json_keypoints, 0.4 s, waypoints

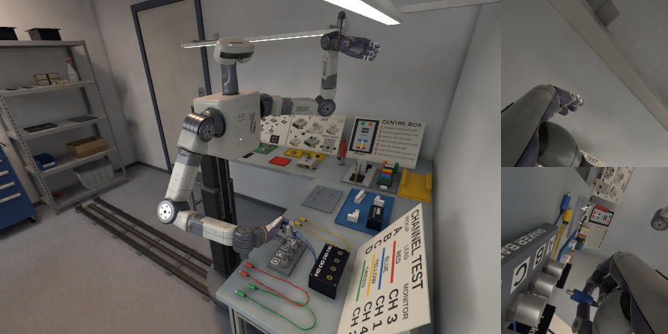R 475 -185 93, 84 43 -33, -43 90 8, 2, tips 18 35 105, 18 57 108, 7 45 63, -10 42 56, -22 42 51. L 509 245 722, 34 -93 -14, -92 -36 16, 96, tips 15 12 123, 21 -106 124, 4 -106 125, -13 -107 122, -28 -104 102. Base. Camera 763 -825 722, -55 72 -43, 81 58 -6
{"right": {"points": [374.8, -236.9, 132.7, 480.1, -195.1, 91.8, 470.8, -175.7, 93.4], "thumb": [17.6, 34.7, 105.5], "index": [18.4, 57.3, 107.7], "middle": [6.6, 45.4, 62.6], "ring": [-9.8, 42.4, 56.3], "little": [-21.8, 41.9, 51.1]}, "left": {"points": [468.3, 356.2, 738.4, 455.7, 223.7, 731.5, 562.3, 265.4, 712.4], "thumb": [15.0, 12.0, 123.1], "index": [21.1, -105.6, 124.2], "middle": [4.0, -106.2, 125.3], "ring": [-12.6, -106.9, 121.5], "little": [-28.2, -104.4, 102.2]}, "base": [0.0, 0.0, 0.000]}

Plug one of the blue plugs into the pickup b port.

{"right": {"points": [376.6, -235.2, 127.6, 482.0, -192.5, 88.0, 473.3, -174.5, 89.4], "thumb": [19.4, 48.3, 98.6], "index": [21.4, 44.9, 100.4], "middle": [6.6, 44.6, 63.3], "ring": [-9.8, 42.6, 56.1], "little": [-21.1, 40.7, 52.5]}, "left": {"points": [468.2, 355.9, 738.2, 455.6, 223.4, 731.3, 562.2, 265.1, 712.2]}, "base": [0.0, 0.1, 0.000]}
